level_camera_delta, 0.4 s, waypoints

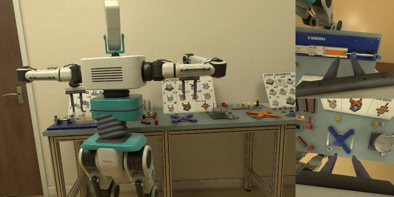R 266 266 1397, 0 100 0, 100 0 -1, 60. L -514 322 1462, 0 100 0, -98 0 -21, 44. Base. Camera 434, -1 18 98, 100 5 0

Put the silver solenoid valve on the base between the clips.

R500500500 L621503509500556500500 B500500500
